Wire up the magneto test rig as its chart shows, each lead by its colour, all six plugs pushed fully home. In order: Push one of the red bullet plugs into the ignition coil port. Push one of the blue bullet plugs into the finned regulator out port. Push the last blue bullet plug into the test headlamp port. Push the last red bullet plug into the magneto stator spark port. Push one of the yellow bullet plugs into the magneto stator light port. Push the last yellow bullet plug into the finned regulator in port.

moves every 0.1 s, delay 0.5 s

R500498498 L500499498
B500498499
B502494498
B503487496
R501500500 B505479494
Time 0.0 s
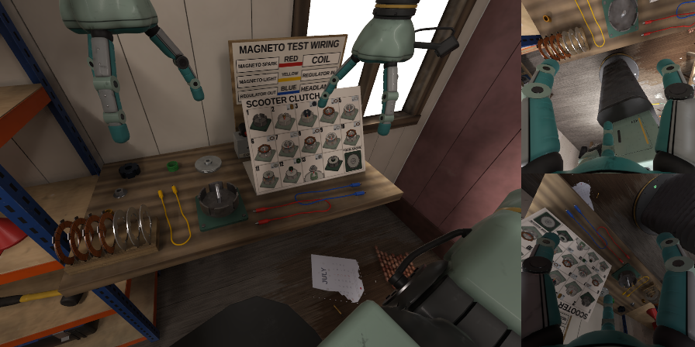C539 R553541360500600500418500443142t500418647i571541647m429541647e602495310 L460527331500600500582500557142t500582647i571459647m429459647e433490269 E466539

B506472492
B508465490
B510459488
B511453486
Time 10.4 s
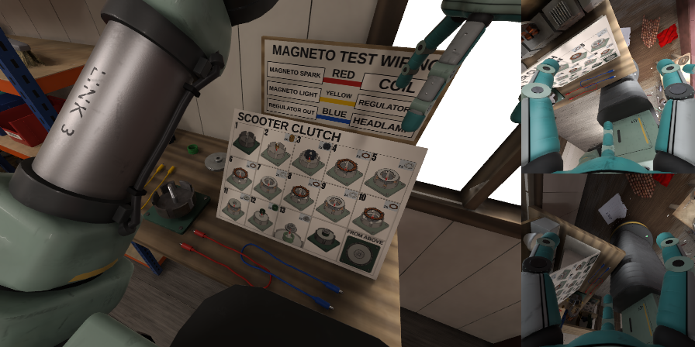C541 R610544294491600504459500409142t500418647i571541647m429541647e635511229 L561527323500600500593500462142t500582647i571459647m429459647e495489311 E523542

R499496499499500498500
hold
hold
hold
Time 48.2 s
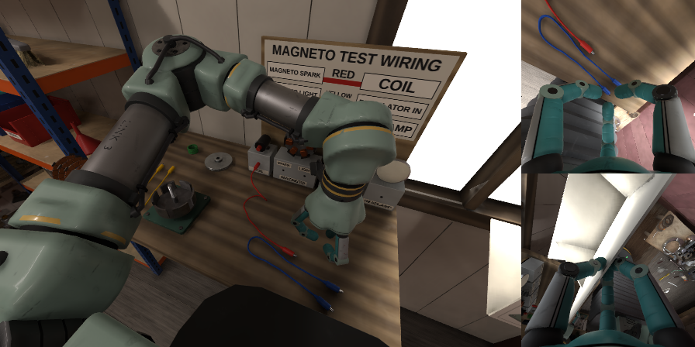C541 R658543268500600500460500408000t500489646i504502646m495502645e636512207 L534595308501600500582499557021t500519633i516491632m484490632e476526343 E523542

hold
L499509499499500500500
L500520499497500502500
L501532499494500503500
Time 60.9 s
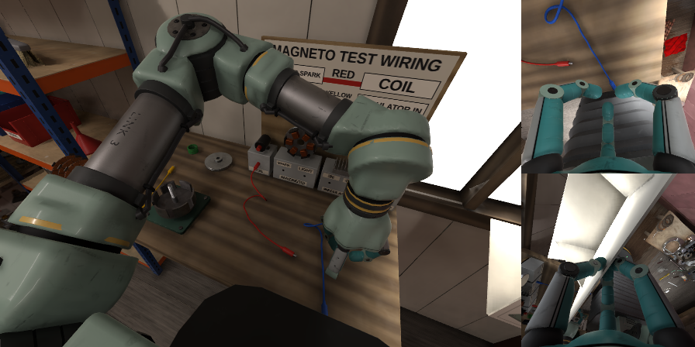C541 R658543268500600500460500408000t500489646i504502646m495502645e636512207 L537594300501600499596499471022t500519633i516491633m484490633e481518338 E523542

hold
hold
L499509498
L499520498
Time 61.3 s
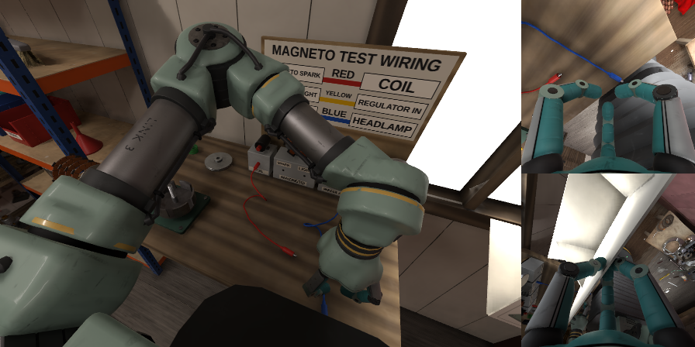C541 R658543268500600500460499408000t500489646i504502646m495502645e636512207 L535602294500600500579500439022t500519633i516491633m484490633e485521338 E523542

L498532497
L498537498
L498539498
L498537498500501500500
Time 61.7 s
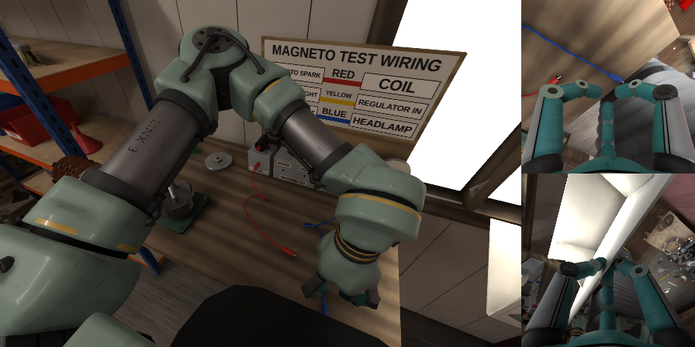C541 R658543268500600500460500408000t500489646i504502646m495502645e636512207 L535603294500600500579500439022t500519633i516491633m484490633e485521338 E523542

L498530498
L498522499
L499512499
hold
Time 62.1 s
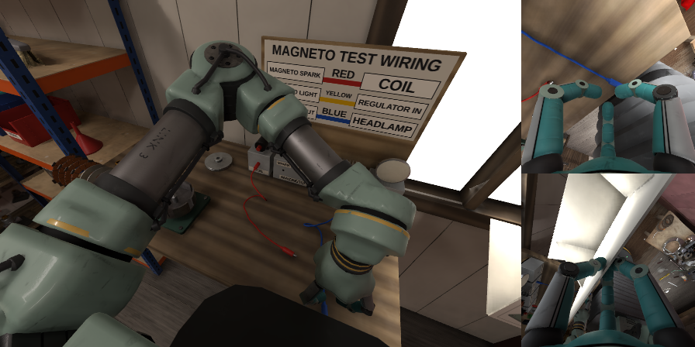C541 R658543268500600500460500408000t500489646i504502646m495502645e636512207 L535613294500600500579500439022t500519633i516491633m484490633e488529339 E523542

Li501499501
hold
Lt500495500i498501502m504502500
Li497502501m504503500
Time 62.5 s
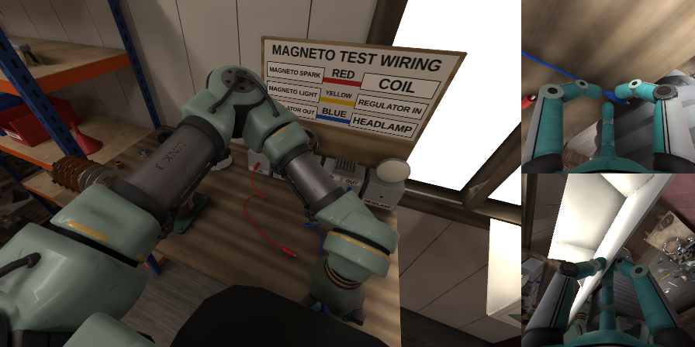C541 R658543268500600500460500408000t500489646i504502646m495502645e636512207 L535623293500600500579500438022t500519633i516491632m484490633e490536340 E523542

Lt500495500m504503500
Lt500495500i502499501m504503500
L498501498t500500499i501500501m501500500
Lt500498498i497502499m504502497
L498500499t500497497i494504498m506504496
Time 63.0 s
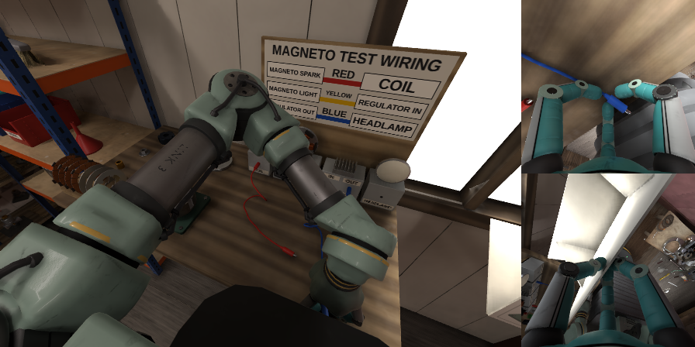C541 R658543268500600500460500408000t500489646i504502646m495502645e636512207 L535623293500600501579500438019t500517633i515491632m485491633e491536340 E523542

L498497499
L498493499
L498486499
L499480501i498501499
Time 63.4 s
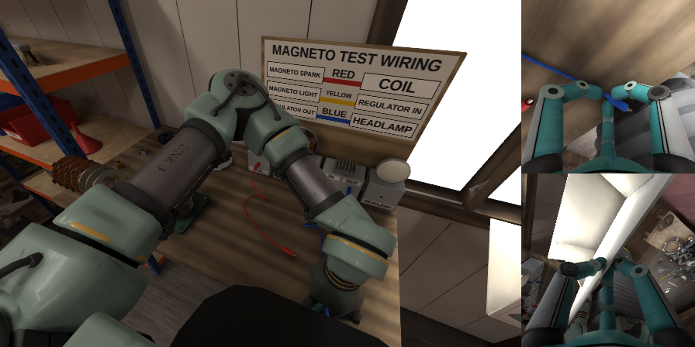C541 R658543268500600500460500408000t500489646i504502646m495502645e636512207 L535623293500600501579500438015t500514633i515491632m487492633e491536340 E523542

L499475504
L499474506
L499480505
hold
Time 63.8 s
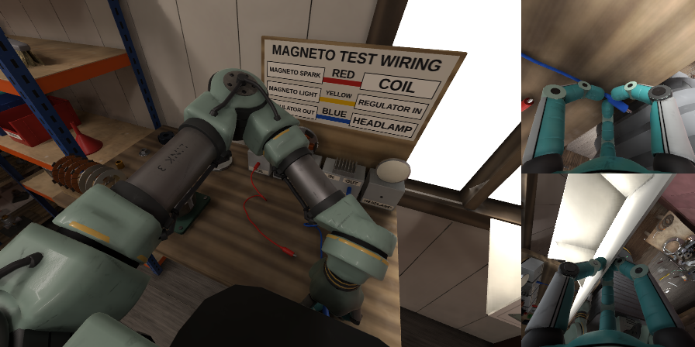C541 R658543268500600500460499408000t500489646i504502646m495502645e636512207 L535622293500600500579500438010t500514632i511494630m489492632e490535340 E523542

hold
hold
hold
hold
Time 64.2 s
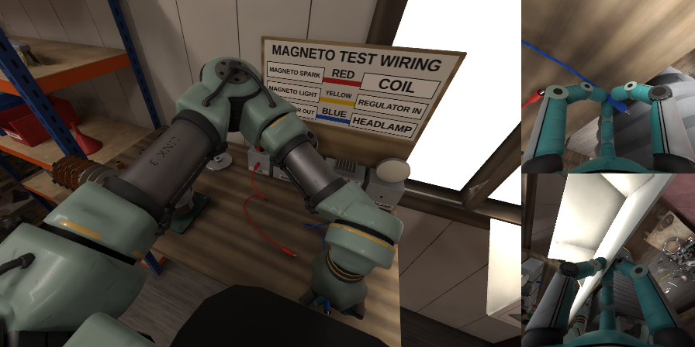C541 R658543268500600500460500408000t500489646i504502646m495502645e636512207 L535615295500600500579500438009t500514632i510494630m490492632e487529340 E523542

L508489503499491500500
L518480507499481500500
L530470513499466499500
L535467516499455499500
L537468519498446499500
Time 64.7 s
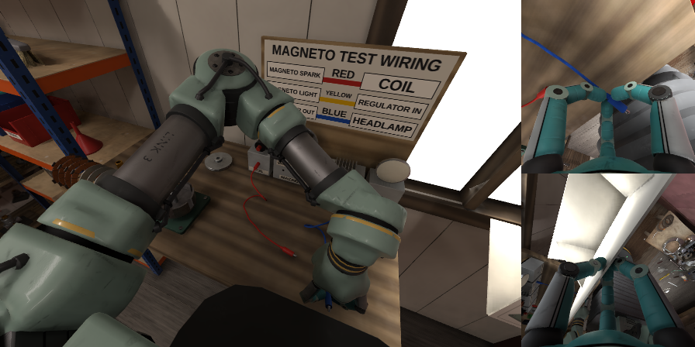C541 R658543268500600500460500408000t500489646i504502646m495502645e636512207 L535613295500600500579500438009t500513632i510494630m490492632e487529340 E523542

L536473521498443499500
L534480524498442499500
L532487526499442499500
L530494528499442498500
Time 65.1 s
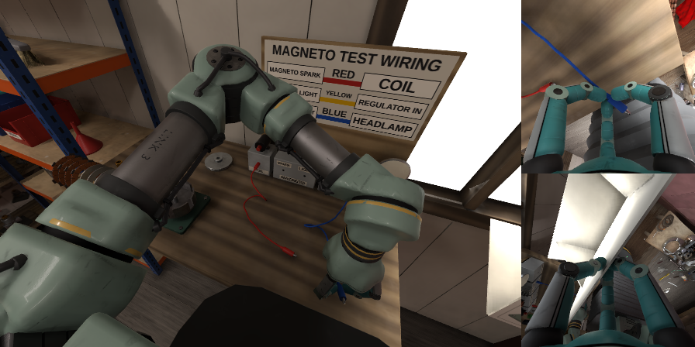C541 R658543268500600500460500408000t500489646i504502646m495502645e636512207 L543606299500600499593499464009t500513632i510494630m490492632e488526338 E523542

L528501530499442498500
L525507532500442498500
L523511533500442498500
L522515533501442498500
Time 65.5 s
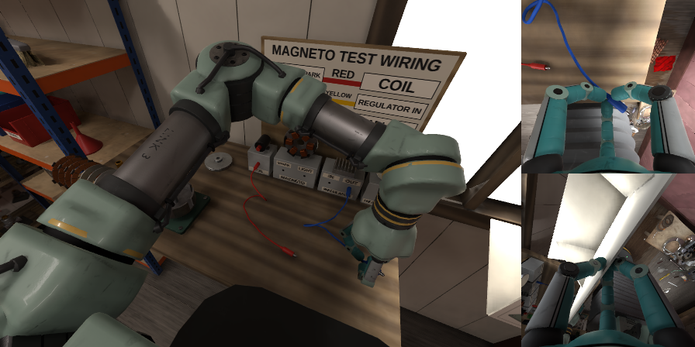C541 R658543268500600500460500408000t500489646i504502646m495502645e636512207 L556599307502600498594499535009t500513632i510494630m490492632e491526337 E523542

L522517532501442498500
L522519533501442498500
L521520534501442498500
L522522537501442498500
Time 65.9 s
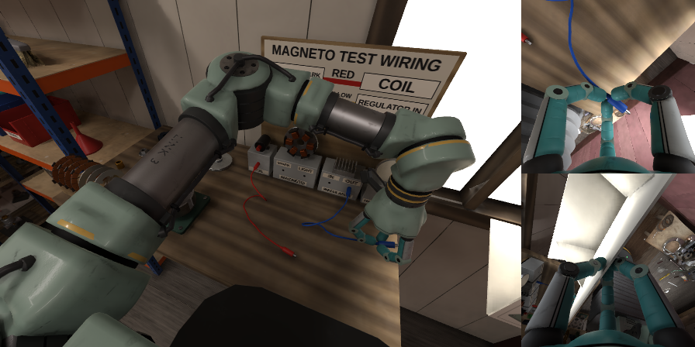C541 R658543268500600500460500408000t500489646i504502646m495502645e636512207 L565601318505600499553498585009t500513632i510494630m490492632e494530337 E523542

L522524541502444498500
L520524541502453498500
L517522540502466499500
L513515534502480499500
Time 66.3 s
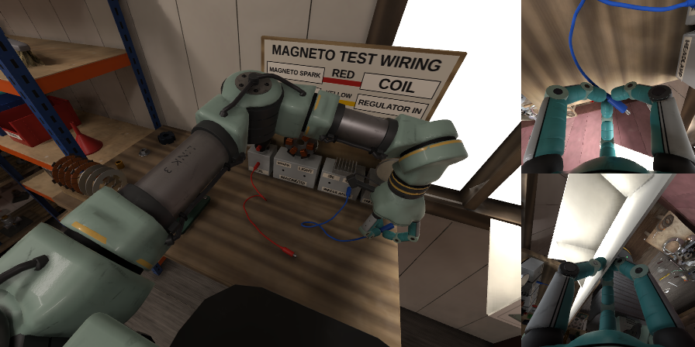C541 R658543268500600500460500408000t500489646i504502646m495502645e636512207 L571607327506600503499497600009t500513632i510494630m490492632e498537336 E523542

L509508526
L505502515
hold
hold
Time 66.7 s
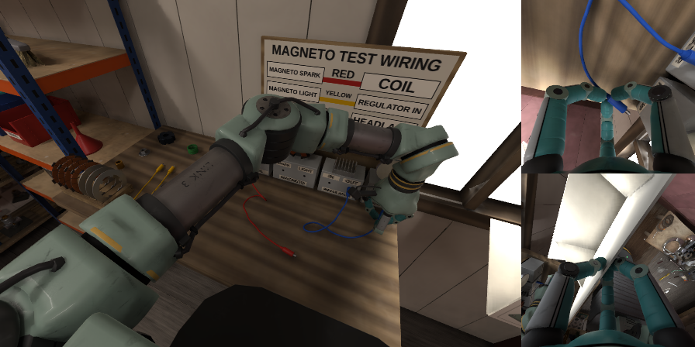C541 R658543268500600500460500408000t500489646i504502646m495502645e636512207 L578615341504600507446496584009t500513632i510494630m490492632e506545332 E523542

hold
hold
L498498501
L499497503
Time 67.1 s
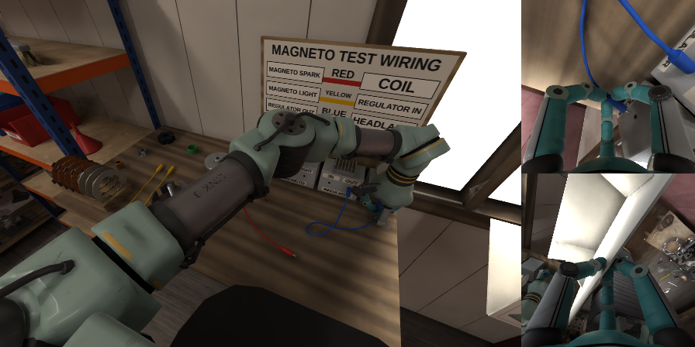C541 R657543268500600500460500408000t500489646i504502646m495502645e636512207 L581617348503600509439495579009t500513632i510494630m490492632e510548329 E523542

L499497505
L500497505
L500498505
L500497503
L501494501499500500500
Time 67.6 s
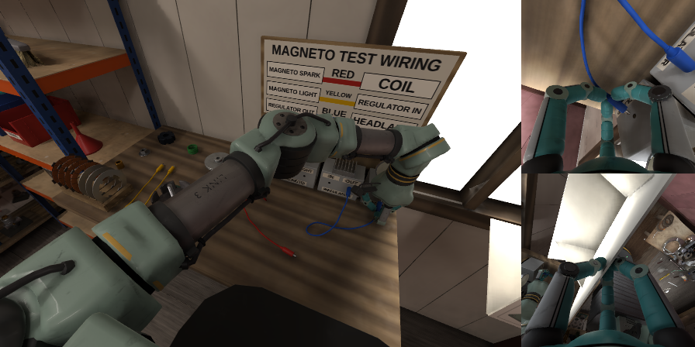C541 R658543268500600500460500408000t500489646i504502646m495502645e636512207 L581617349504600509440495579009t500513632i510494630m490492632e510548329 E523542

L501489499498500500500
L502485498497500501500
L501484499
L501488499
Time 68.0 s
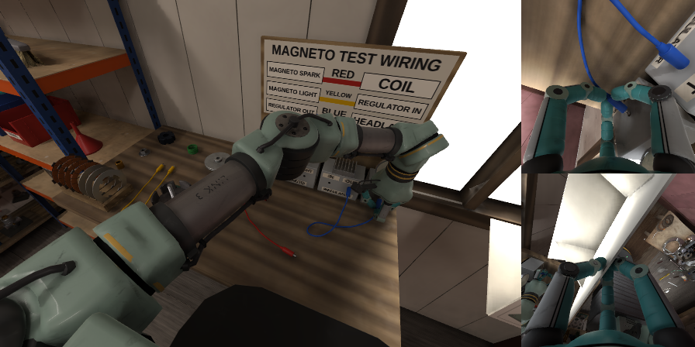C541 R657543268500600500460500408000t500489646i504502646m495502645e636512207 L582617351504600509439495579009t500513632i510494630m490492632e511548328 E523542

hold
L499497500500501500500
hold
L497498500
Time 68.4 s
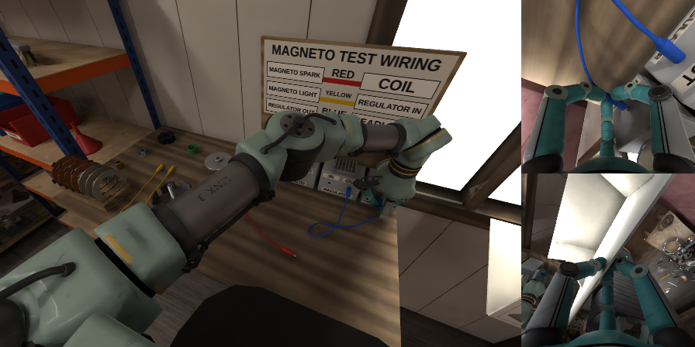C541 R658543268500600500460500408000t500489646i504502646m495502645e636512207 L583614350503600506440497580010t500514632i511494631m490492632e513547326 E523542

hold
hold
Lt500497499
L497499498i498501499
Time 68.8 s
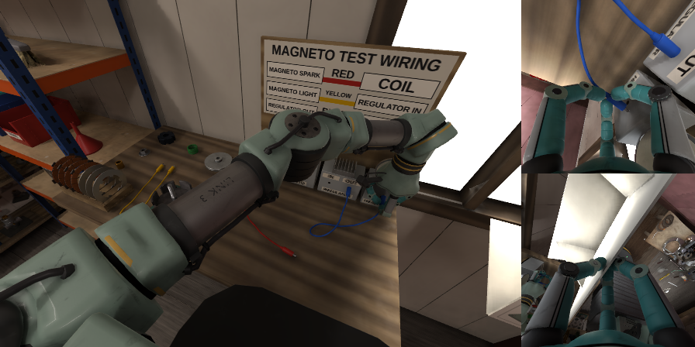C541 R658543268500600500460500408000t500489646i504502646m495502645e636512207 L583612350502600506440497580010t500513632i512494631m491492632e514546325 E523542

L495500494502499499500
L494502492503500499500m502504498
L494506492504500498500i499500500
L494508494504500498500
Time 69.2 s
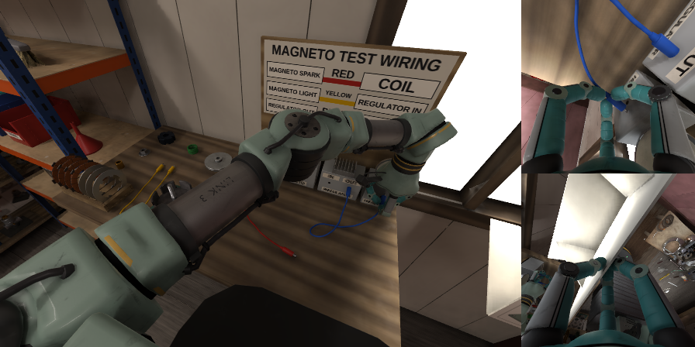C541 R657543268500600500460500408000t500489646i504502646m495502645e636512207 L583612350502600506440497580010t500513632i512494631m491492632e514546326 E523542

L495510497503500498500
L496509498503500498500
hold
hold
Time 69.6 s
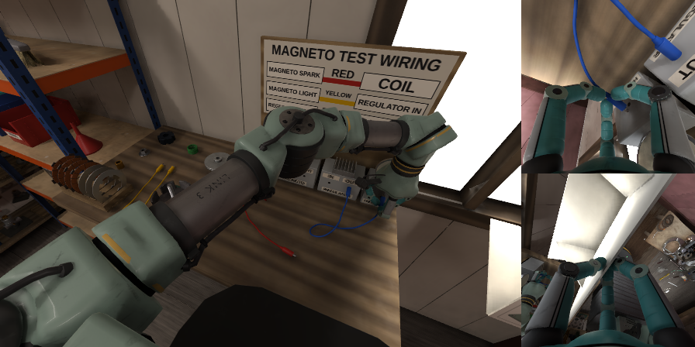C541 R657543268500600500460500408000t500489646i504502646m495502645e636512207 L582613349503600508440495580010t500513632i511494631m490492632e511545328 E523542

L498499498500500500500
hold
hold
hold
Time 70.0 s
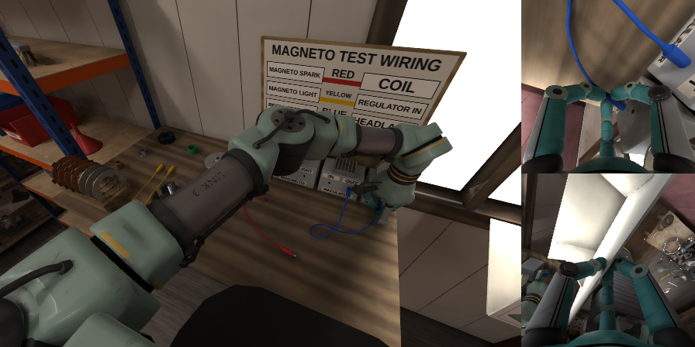C541 R658543268500600500460500408000t500489646i504502646m495502645e636512207 L582617348505599512440494580010t500513632i511493631m490492632e509547330 E523542

hold
Li499501499
L497498500
hold
hold
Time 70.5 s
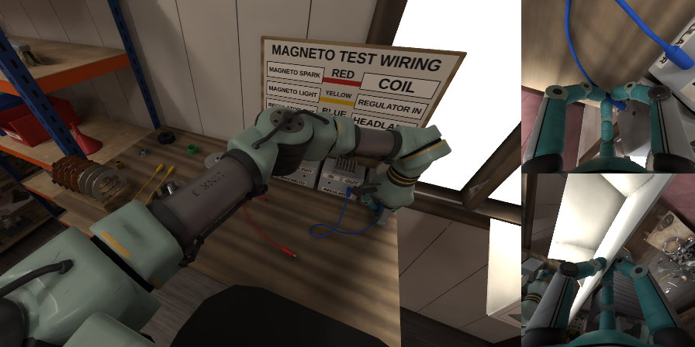C541 R658543268500600500460500408000t500489646i504502646m495502645e636512207 L581617348505599512440494580010t500513632i511493631m490492633e509547330 E523542

hold
hold
L499499501
L500499503
L501499505
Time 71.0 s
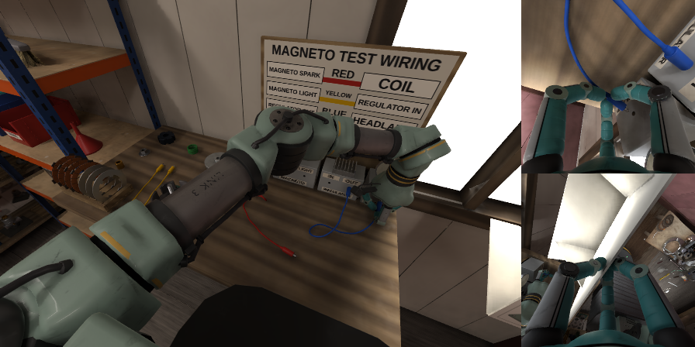C541 R658543268500600500460500408000t500489646i504502646m495502645e636512207 L581617348505599512440494580010t500513632i511494631m490492633e508547330 E523542

L501499505
L501498505
L500498504
L500494502
L500490500500500500500
L501486499499500500500
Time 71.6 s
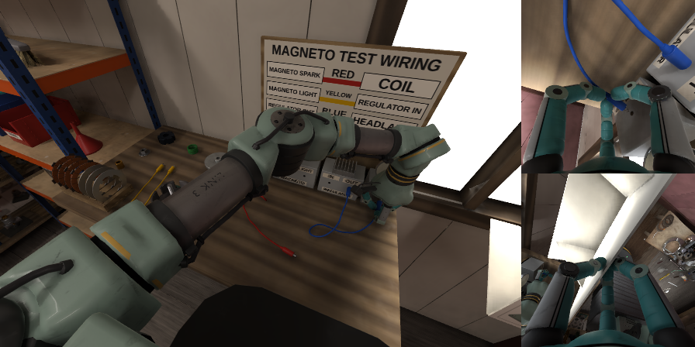C541 R658543268500600500460500408000t500489646i504502646m495502645e636512207 L582617350505599512440494580010t500513632i511494631m490492633e510547329 E523542

L501484499
Lt500496498i498501499
Lt500495497i497502499m504505496
L499495500
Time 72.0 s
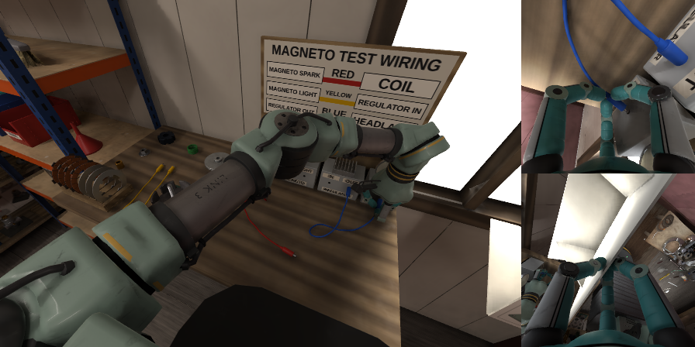C541 R657543268500600500460500408000t500489646i504502646m495502645e636512207 L582616351505599512440494580010t500513632i511494631m490492633e510547329 E523542

hold
Lt500494496
hold
Lt500491494i494504496m508507493
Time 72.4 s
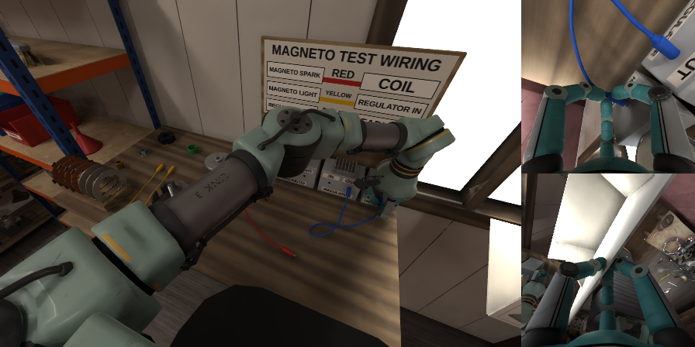C541 R658543268500600500460500408000t500489646i504502646m495502645e636512207 L583613351505599510440495580011t500514634i511493631m490491633e511546328 E523542

L499497501t500488491i490506493m512510489
Lt500487491i488507493m513510489
L500497502i488507492
L501497503501500500500
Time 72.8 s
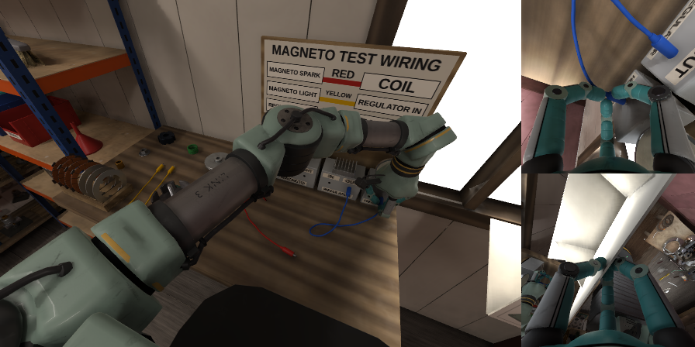C541 R658543268500600500460500408000t500489646i504502646m495502645e636512207 L583613350505599510440495580011t500514634i511493631m490492633e511545328 E523542

L501498505m513511489
L501498506503500499500
L501498507504500498500
L502498507506501497500
L502497508507501497500
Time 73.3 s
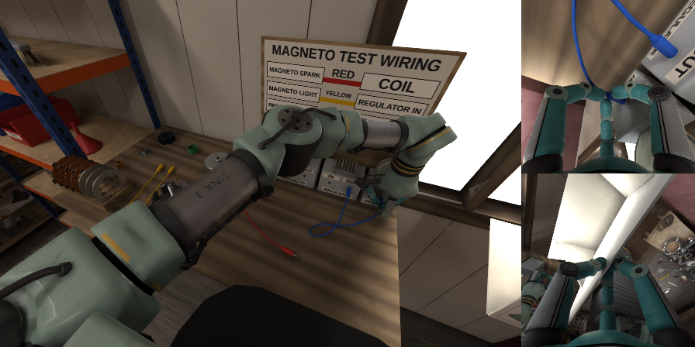C541 R658543268500600500460500408000t500489646i504502646m495502645e636512207 L583612351505599510440495580010t500514635i511494631m491491633e512545327 E523542

L501497506507500497500
L500497506506500497500
hold
L500497507t500486489i488507492
